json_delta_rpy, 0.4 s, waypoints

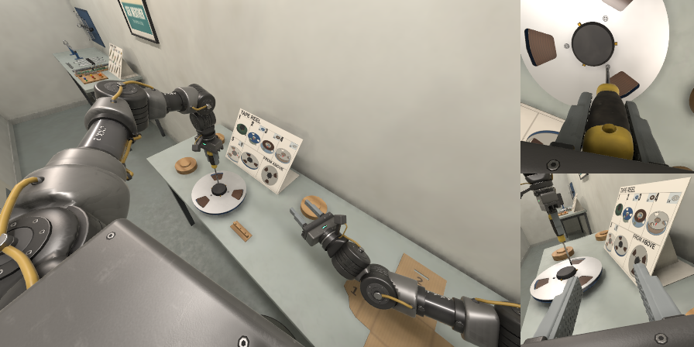R 498 97 212, 50 86 -9, 86 -50 0, 55. L 554 536 190, 0 0 -100, 2 100 0, 33. Base. Head 30 46. Camera 121 41 750, 60 35 -72, 50 -87 0

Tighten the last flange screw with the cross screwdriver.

{"right": {"position": {"x": -0.4, "y": -0.5, "z": -0.7}, "rotation": {"roll": 0.1, "pitch": 0.8, "yaw": 0.1}}, "left": {"position": {"x": -0.5, "y": 1.1, "z": -2.1}, "rotation": {"roll": 0.0, "pitch": 0.2, "yaw": 22.3}, "grip": 0.00}}
